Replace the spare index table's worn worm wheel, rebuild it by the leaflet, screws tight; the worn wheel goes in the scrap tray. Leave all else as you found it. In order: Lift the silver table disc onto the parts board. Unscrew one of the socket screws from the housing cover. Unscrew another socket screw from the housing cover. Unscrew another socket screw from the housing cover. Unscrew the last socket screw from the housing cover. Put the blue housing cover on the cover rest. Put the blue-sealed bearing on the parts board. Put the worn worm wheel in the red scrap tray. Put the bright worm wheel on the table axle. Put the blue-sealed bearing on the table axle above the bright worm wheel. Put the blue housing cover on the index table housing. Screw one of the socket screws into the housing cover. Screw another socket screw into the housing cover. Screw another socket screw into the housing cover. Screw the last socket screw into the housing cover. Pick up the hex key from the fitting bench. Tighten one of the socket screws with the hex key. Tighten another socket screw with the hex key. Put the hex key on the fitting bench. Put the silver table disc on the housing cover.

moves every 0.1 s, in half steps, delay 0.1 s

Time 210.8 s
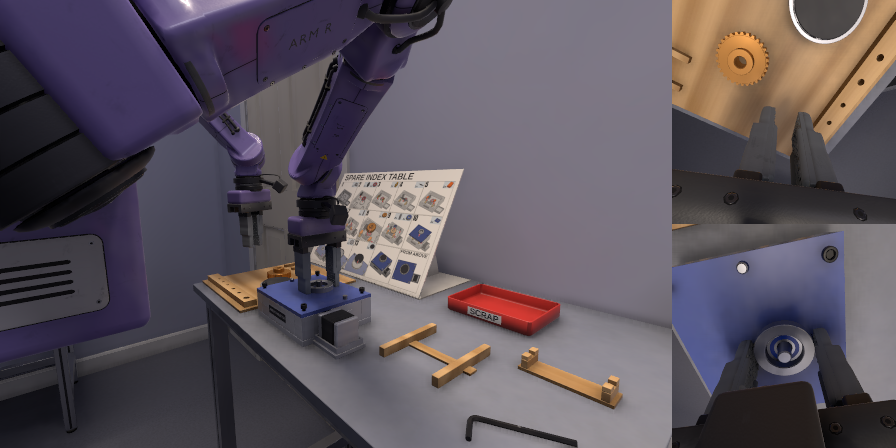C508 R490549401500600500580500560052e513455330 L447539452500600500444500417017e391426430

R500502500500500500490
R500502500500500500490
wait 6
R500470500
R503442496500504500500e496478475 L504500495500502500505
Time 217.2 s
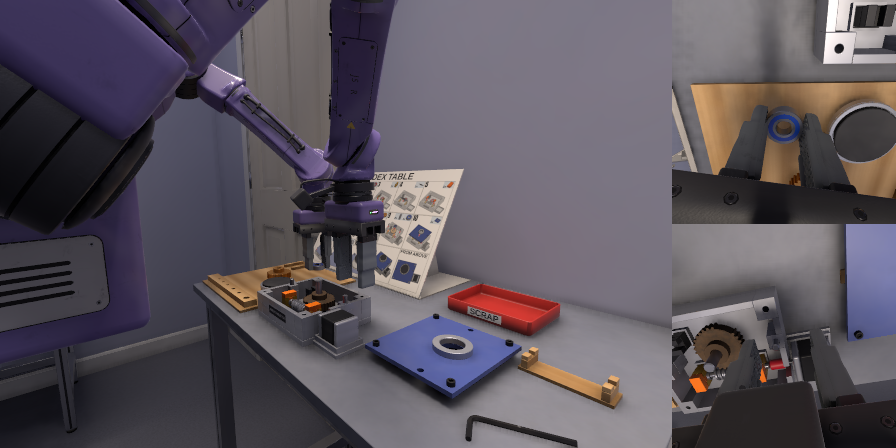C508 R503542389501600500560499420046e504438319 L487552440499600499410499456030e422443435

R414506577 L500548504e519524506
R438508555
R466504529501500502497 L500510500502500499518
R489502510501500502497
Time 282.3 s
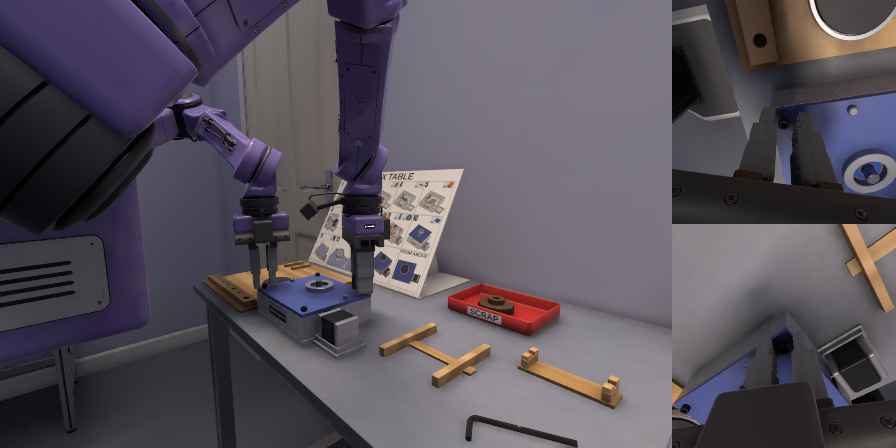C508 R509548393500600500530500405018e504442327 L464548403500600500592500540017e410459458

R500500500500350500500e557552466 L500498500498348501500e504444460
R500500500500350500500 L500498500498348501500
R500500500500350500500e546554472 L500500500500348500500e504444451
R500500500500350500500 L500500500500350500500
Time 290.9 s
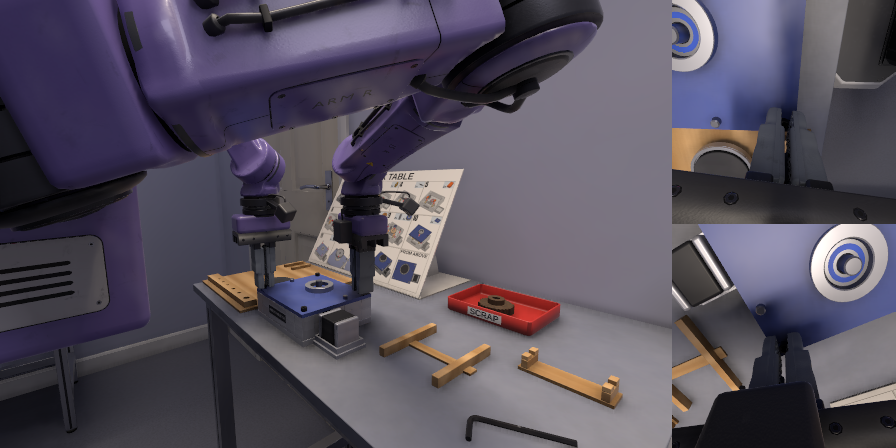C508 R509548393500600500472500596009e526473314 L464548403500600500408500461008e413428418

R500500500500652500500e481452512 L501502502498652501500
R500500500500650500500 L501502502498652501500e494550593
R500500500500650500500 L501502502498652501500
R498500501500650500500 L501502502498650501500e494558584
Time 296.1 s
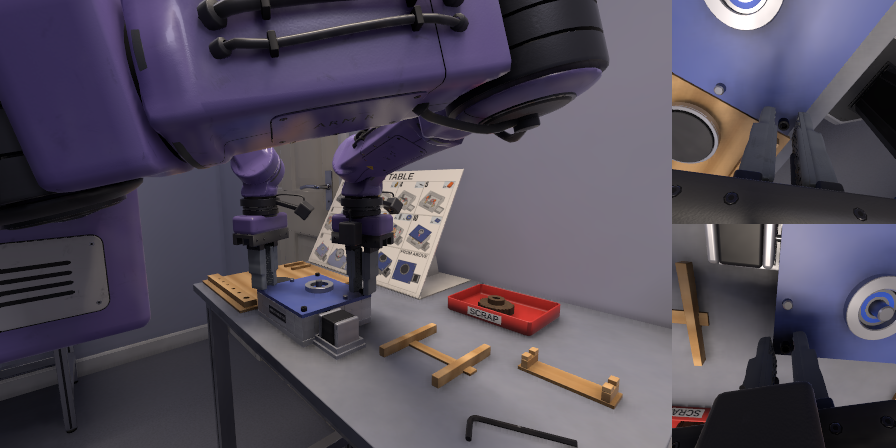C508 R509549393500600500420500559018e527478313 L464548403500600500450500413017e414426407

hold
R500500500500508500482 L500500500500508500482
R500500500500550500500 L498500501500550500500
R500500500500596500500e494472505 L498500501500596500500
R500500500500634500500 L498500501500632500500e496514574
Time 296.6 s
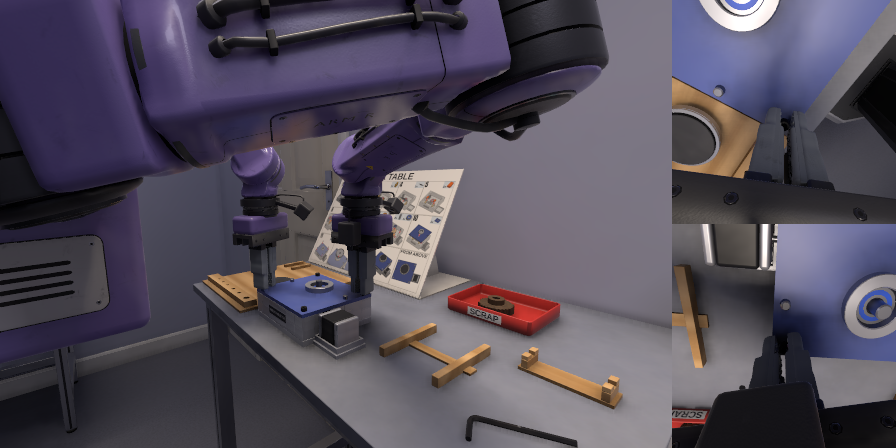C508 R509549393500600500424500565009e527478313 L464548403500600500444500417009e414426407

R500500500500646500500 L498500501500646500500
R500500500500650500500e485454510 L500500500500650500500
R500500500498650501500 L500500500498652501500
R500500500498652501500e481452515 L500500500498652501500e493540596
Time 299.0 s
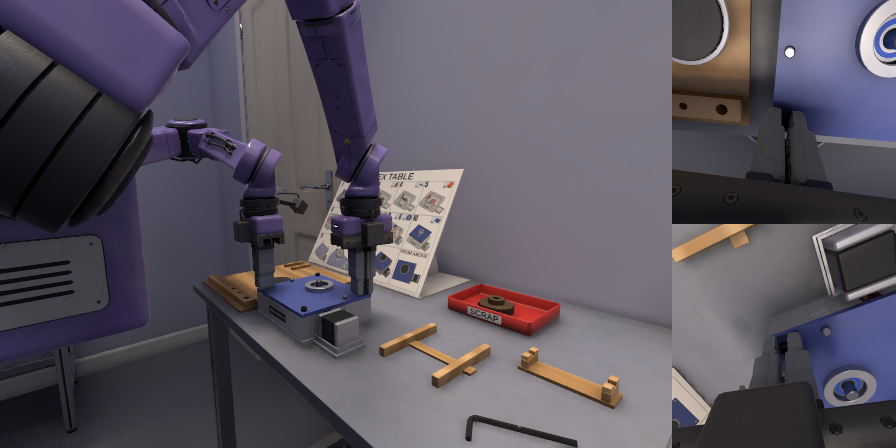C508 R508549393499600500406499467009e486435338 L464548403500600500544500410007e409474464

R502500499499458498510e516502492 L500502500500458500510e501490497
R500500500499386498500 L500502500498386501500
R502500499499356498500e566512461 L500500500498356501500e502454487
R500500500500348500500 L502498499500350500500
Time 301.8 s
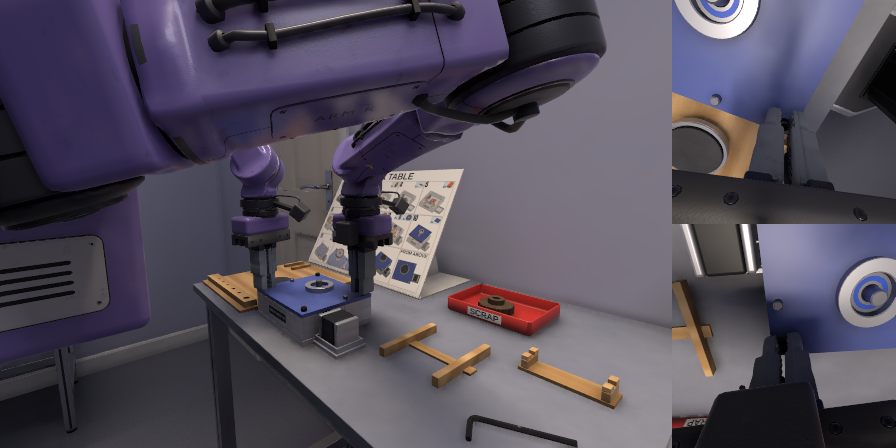C508 R509549393500600500430500571008e527477313 L464549403500600500438500422008e414427409

R500502500500644500500 L500500500500644500500
R500502500500652500500e487458509 L500500500500652500500e492528592
R500502500500652500500 L500500500498652501500
R500502500500650500500e482456514 L500500500498652501500
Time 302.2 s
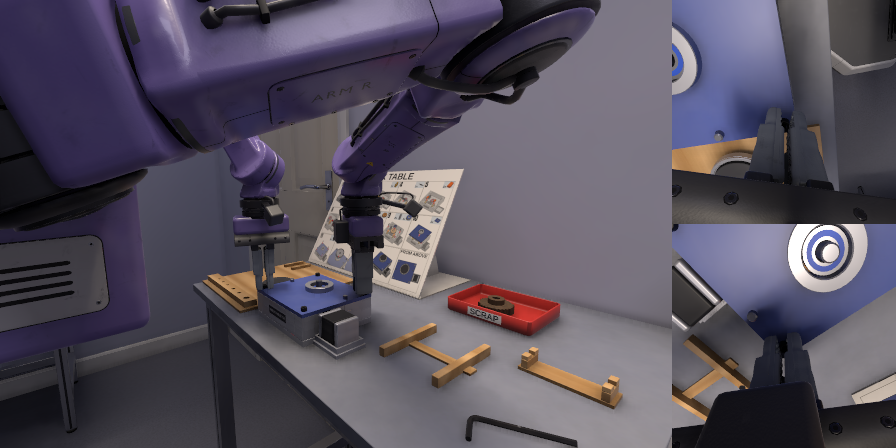C508 R509549393500600500495500600008e525471314 L464549403500600501401500483008e413429420

R500502500500650500500 L500500500498650501500
R500502500500650500500e477452516 L500500500498650501500e492552590
R499502503500652500500 L500500500498650501500
R501502502500652500500e472452519 L500500500498650501500e493562582
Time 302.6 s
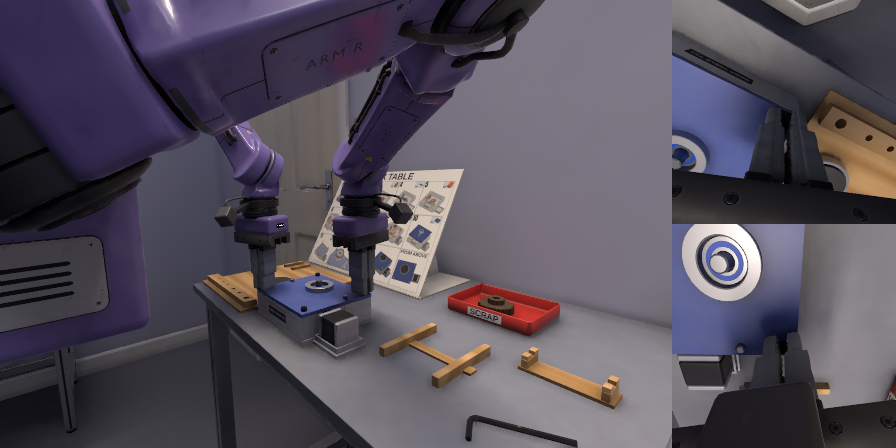C508 R509549393500600500574500568008e522463316 L464549403500600501425500566008e412436435

R501502502500652500500 L500500500498650501500
R501502502500650500500 L500500500498650501500e494564566
R501502502500650500500 L500500500498650501500
R501502502500650500500e456450528 L500500500498650501500e495564555
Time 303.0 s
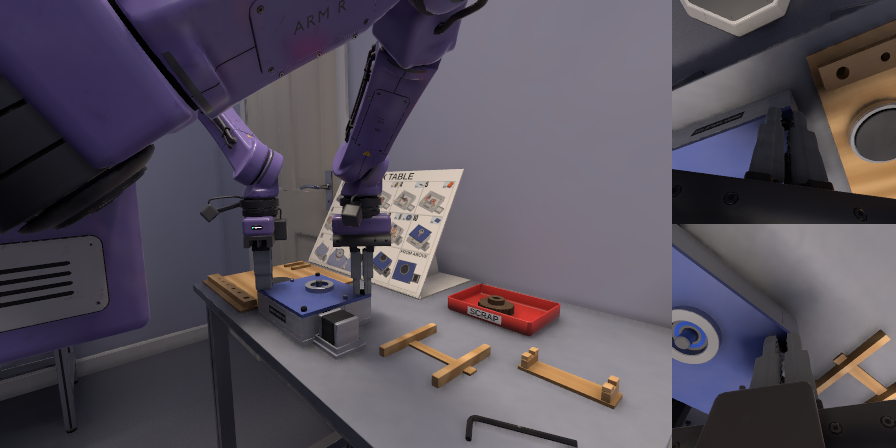C508 R508549393500600500599500485008e517454320 L464549403500600500503500600008e411446447

R501502502500652500500 L500500500500650500500
R501502502500652500500e449454531 L500500500500652500500e495562543
R501502502499652498500 L500500500500652500500
R503502501499650498500e440458536 L500500500498650501500e493560535
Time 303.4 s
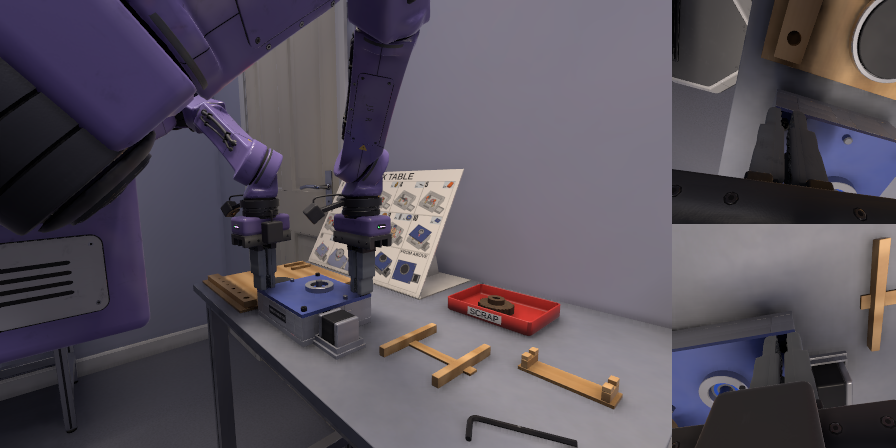C508 R508549393499600500551500414008e509445325 L464549403500600501579500561008e411456455

R503502501499650498500 L500500500498650501500
R503502501499652498500e436466538 L500500500498650501500e494558528
R503502501499652498500 L500500500500652500500
R501502502499652498500 L500500500499652498500e493554522
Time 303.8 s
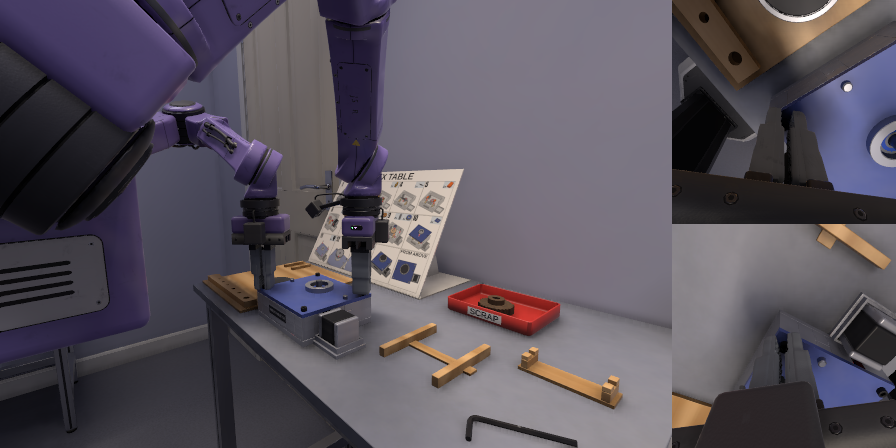C508 R508549393499600500466500406009e498439331 L464549403500600500597500477008e410466461

R501502502499652498500 L500500500499652498500
R501502502500652500500e433486540 L500500500500650500500e495554516
R501502502502642499510 L500500500500642500510
R502502499502602499500 L500500500500602500509
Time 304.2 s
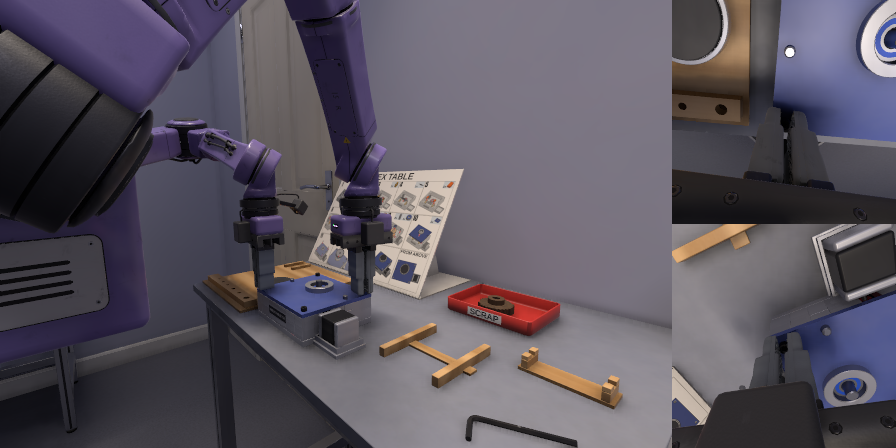C508 R508549393500600500406499467009e486435338 L464549403500600500544500410009e409474464

R502502499499554498500
L500502500500518500500
hold
R500500500500500500500
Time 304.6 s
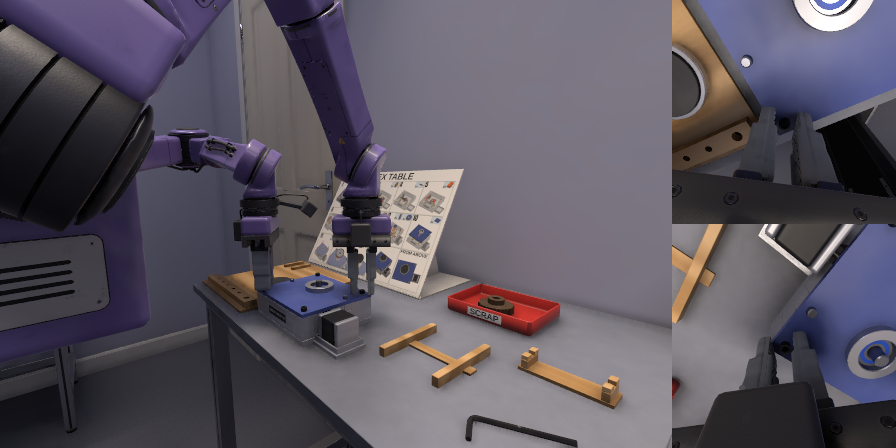C508 R509549393500600500401500511018e480434341 L464549403500600500500500400018e409479465

hold
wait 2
R502472495 L500472500500492500500
R506448486500496500503 L500444500500476500500
R523448457500478500500e497468450 L502422499500444500500e486440491
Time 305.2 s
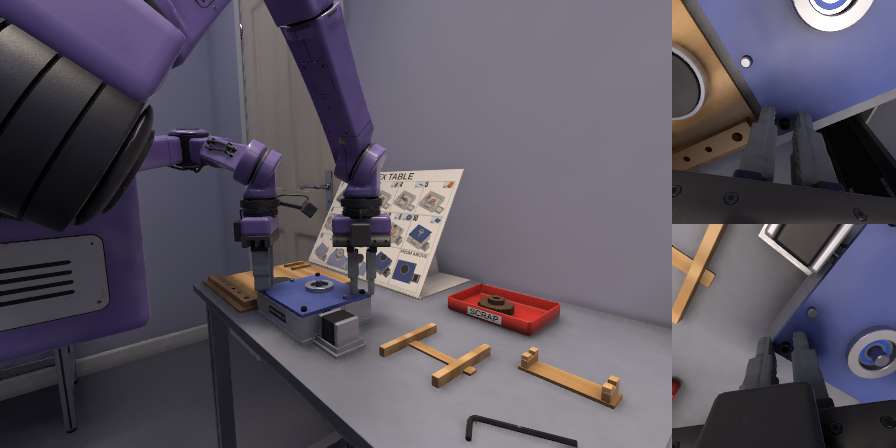C508 R509548393500600500401500511018e480434341 L464548403500600500501500400018e409478465

R539474423500458500503e519474441 L499424498500420500500e485434488
R556500399500444500500e541482431 L501446497500430500500e490452489
R563514391500440500500e555490424 Le494472492
R564520388500440500500
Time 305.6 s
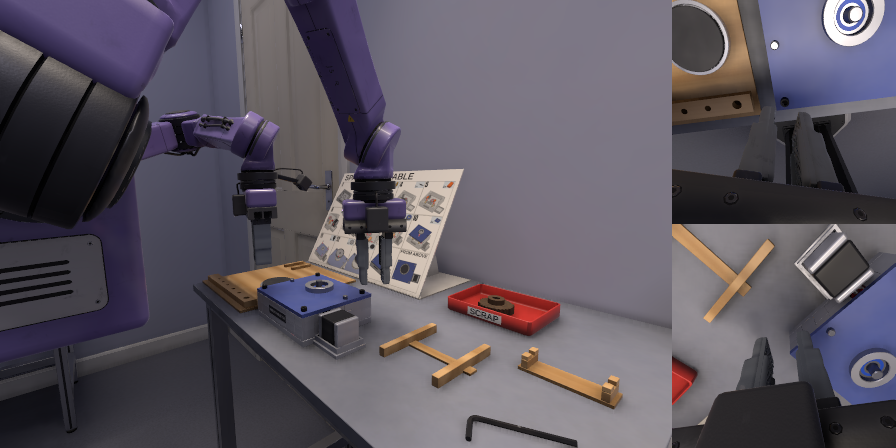C508 R514542383500600500400500493024e482429331 L464536403501600500537500407018e406468463

R562520389500440500505
R561518387498440501500
R561518387497440499503
R561520387497440499500e549516407
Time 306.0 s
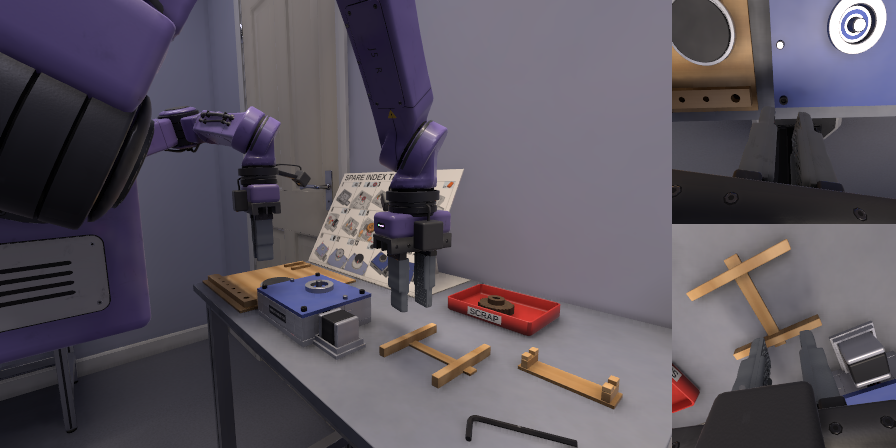C508 R525545364500600501409500458029e492429317 L464535403500600500542500409018e406467463

R562520389499442498503
R562520389500442500500
R564520388500440500503
R560530390499440498500e533538404
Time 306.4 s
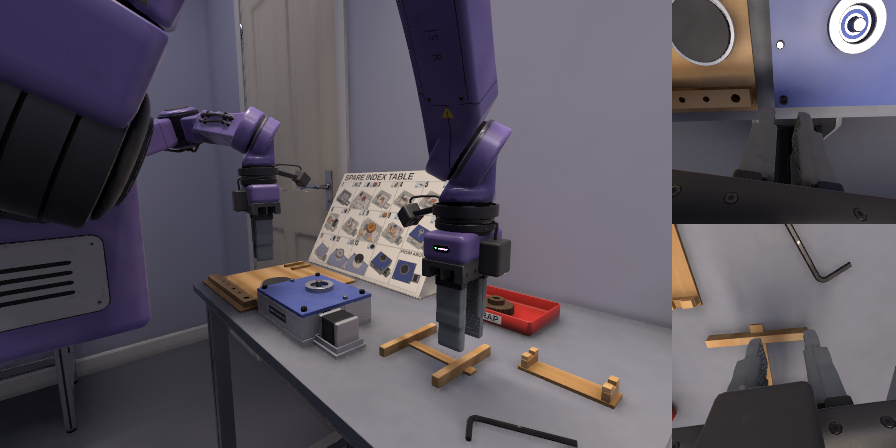C508 R536549345500600501429500430035e500432300 L464535403500600500542500409018e406467463

R556536399499442498500e532544414
R540530430497460499500e522534443
hold
R508506489497494499500
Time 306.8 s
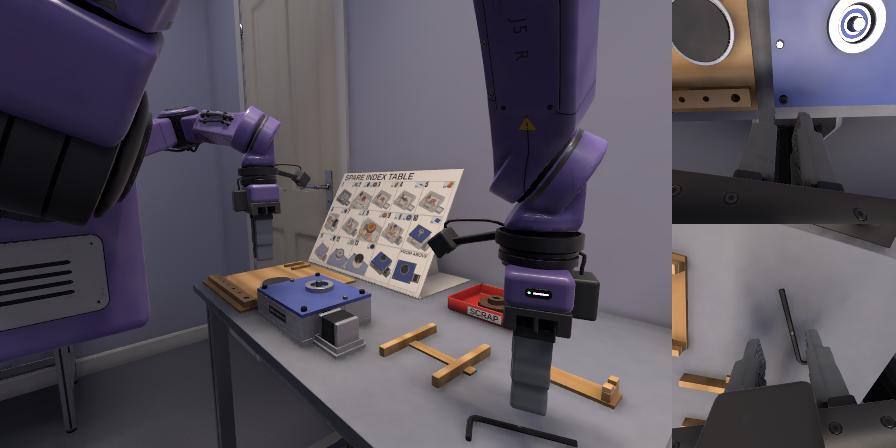C508 R545554328499600501456501410038e505439285 L464535403500600500542500409018e406467463

R502500499
hold
hold
R500522500500500500483
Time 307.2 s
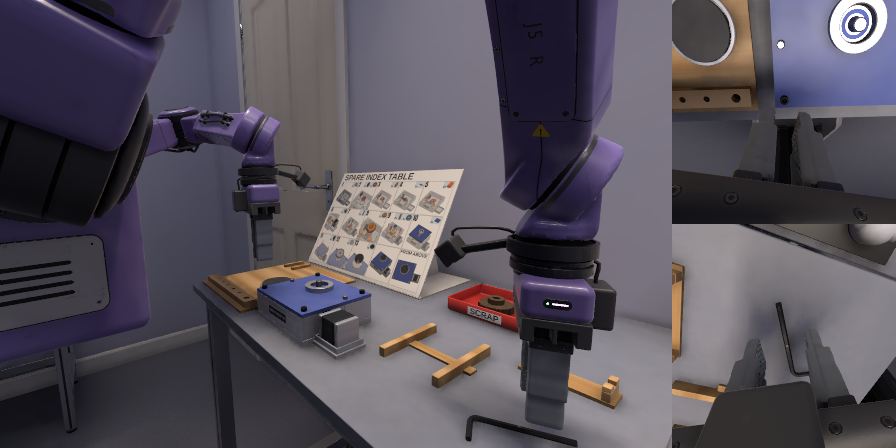C508 R546555327500600500458500409038e506440285 L464535403500600500542500409018e406467463

R498540501500500500478
R496548502
R498538501
R500522500
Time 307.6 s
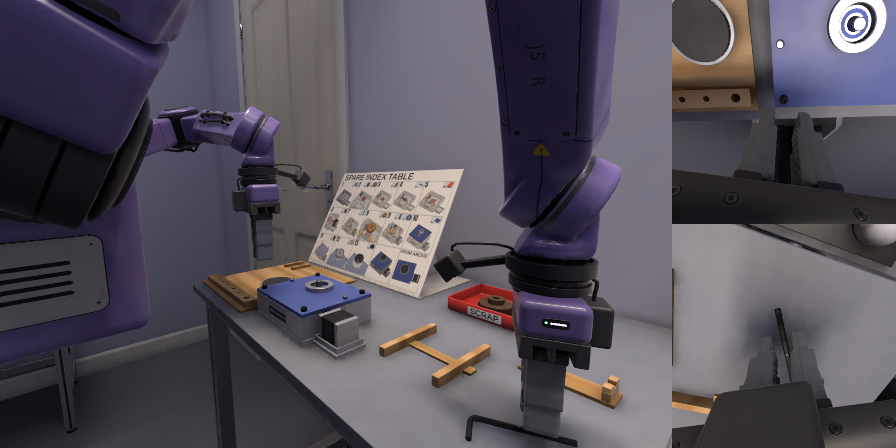C508 R546560327500600500458500409016e508441287 L464535403500600500542500409018e406467463

hold
hold
R498500501502500499493
hold
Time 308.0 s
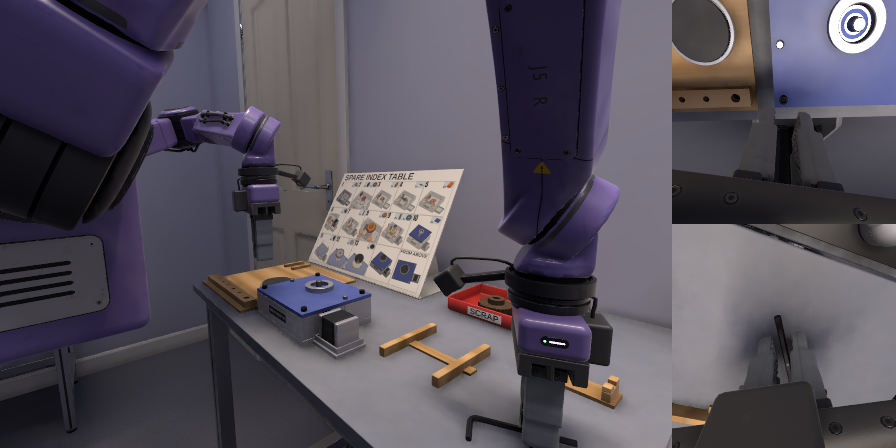C508 R546563327500600500458500409016e510443288 L464535403500600500542500409018e406467463

hold
hold
hold
R500500500498500501492
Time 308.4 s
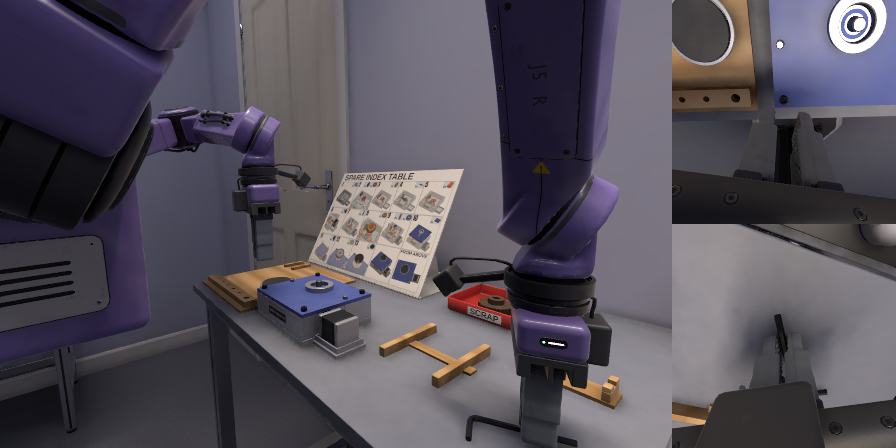C508 R545563327500600501458501409008e509442288 L464535403500600500542500409018e406467463

hold
hold
hold
hold
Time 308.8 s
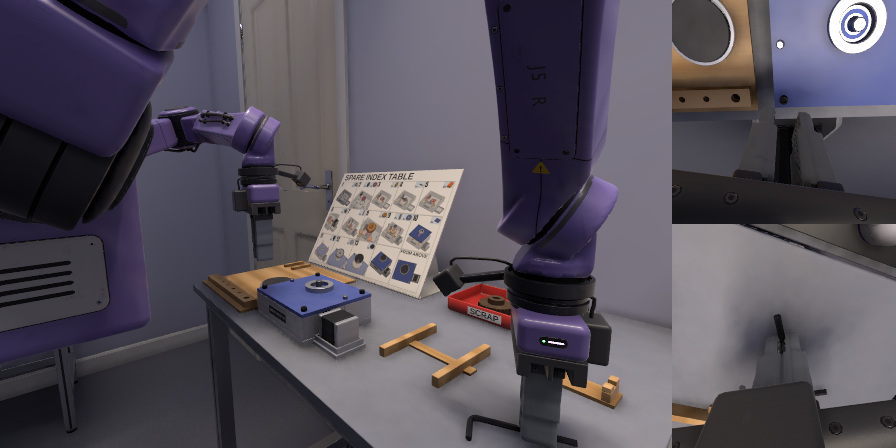C508 R546563327500600500458500409005e510442288 L464535403500600500542500409018e406467463

hold
R498470501e485488483 L527480470482494487500
R494442505503502501500e470478468 L557458441465486476503
R471422526514512511500e462478448 L579440418450482465500
R442424548525522523500e466492434 L584434411445480463500
R419432569535528533500e473506431 L588432409442482462500
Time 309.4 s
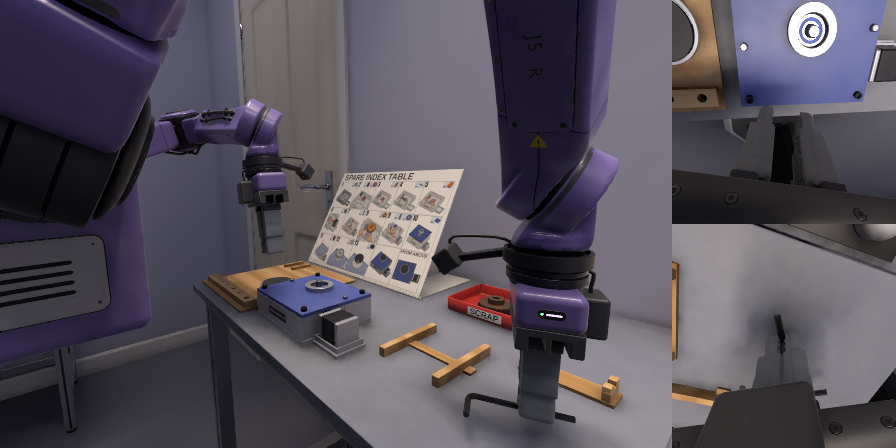C508 R544555329499600502457501410005e506440284 L472530396511598485546482413021e407469463

R408438579538530539500e481514433 L588430409440482463503
R404442584537530541500e485512449 L589428411439484464500
R400442586536530544500e475482495 L583430416440484468500
R400440586535530545500e466454538 L557448441457490477500
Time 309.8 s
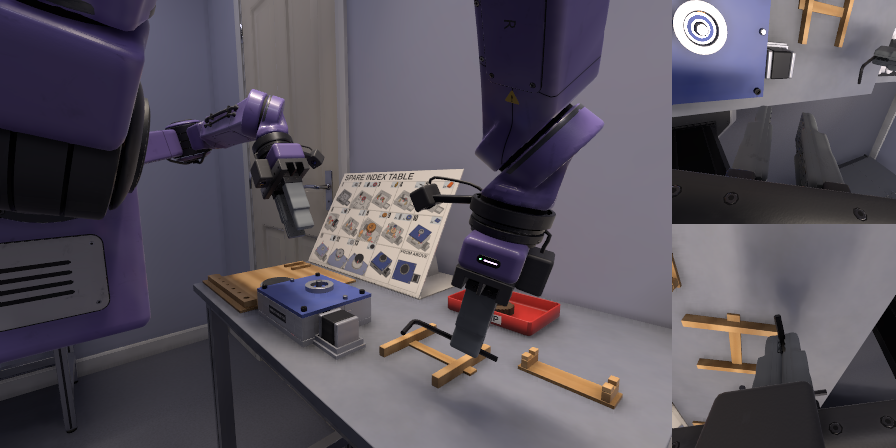C508 R530544341482595524441509420005e501440274 L486519380533584457547446430024e409476464

R402438585533528546500e459440564 L530470471
R405438586532528549500e464450561 L509488491
R411440580531526547500e473466548
R439458556522518534500e485482528 L501500497499498498500
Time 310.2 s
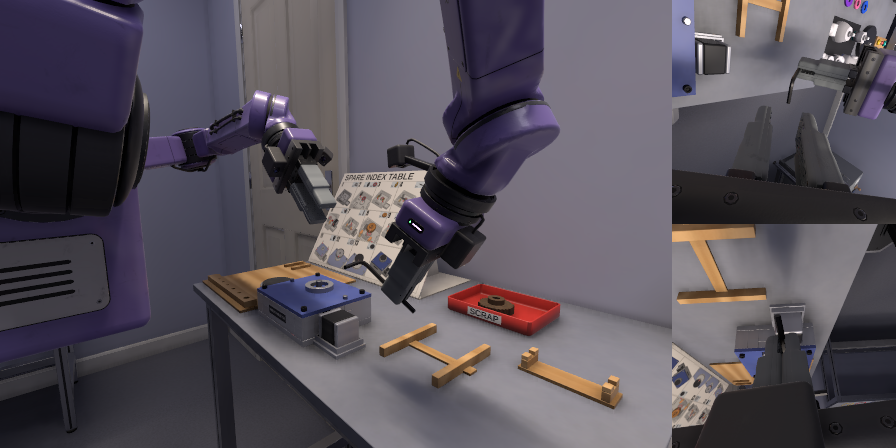C508 R513534355464582545427505432005e495432281 L494512373543571444544430444024e412480464

R470478529514510518500e495494512
L500500500
hold
hold
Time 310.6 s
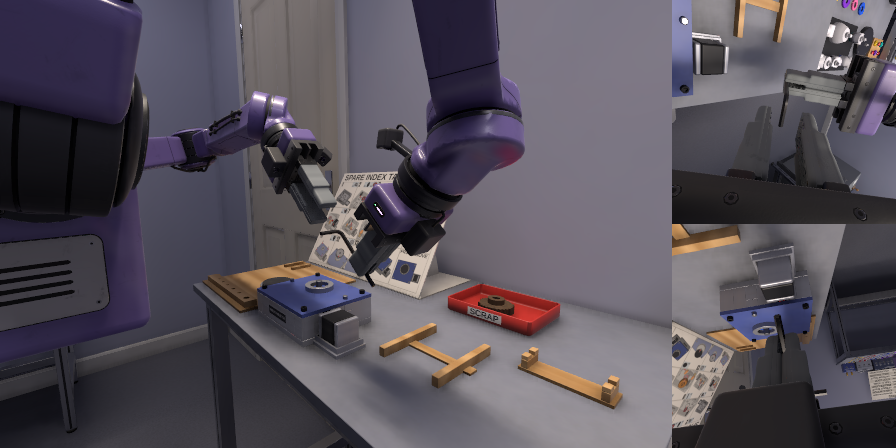C508 R506529362457571556421501439005e493430285 L494512373544571444544429444024e412480464

hold
hold
hold
R498500501
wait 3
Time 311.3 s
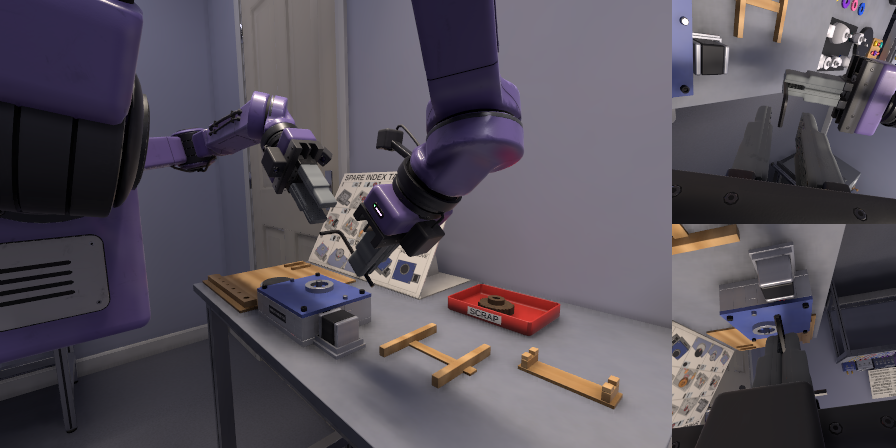C508 R505529362457571556421501439005e493430285 L494512373544571444544429444024e411480464

hold
L513522482
L525542466
L532554458502502499500
L531546464
